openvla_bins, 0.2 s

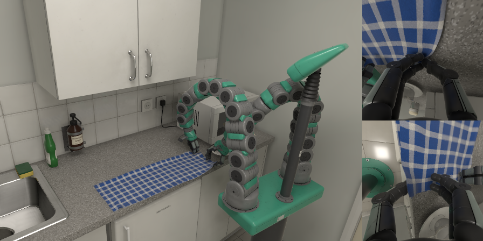R 175 232 1587, -46 72 51, -59 -68 43, 36, tips 0 -30 145, 12 24 147, -12 22 146. L 80 187 1694, 25 88 41, -51 -24 83, 0, tips 0 6 146, 12 -6 147, -12 -4 147. Camera 870, 5 -91 -40

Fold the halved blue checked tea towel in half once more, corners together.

130 129 127 128 128 128 56 128 130 128 128 126 128 128 126 128 128 128 128 128 128 128 0 128 128 128 128 128 128 128 128 128
